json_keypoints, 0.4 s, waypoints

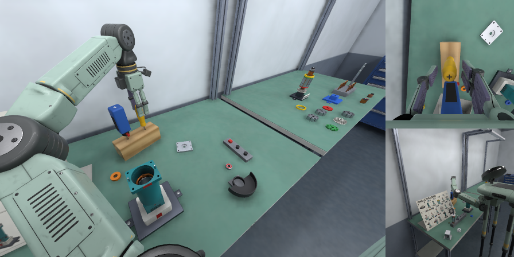R 782 -22 181, 0 0 -100, -90 -44 0, 54. Base. Head -23 39. Camera 235 -33 479, 72 -30 -63, -39 -92 0
{"arm": {"points": [782.0, -22.2, 301.2, 815.6, -6.3, 181.2, 749.1, -38.6, 181.1]}, "base": [0.0, 0.0, 0.000], "head": [-0.399, 0.679]}

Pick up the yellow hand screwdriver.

{"arm": {"points": [782.8, -22.6, 301.2, 795.4, -16.2, 181.1, 769.4, -28.8, 181.2]}, "base": [-0.1, 0.0, 0.000]}
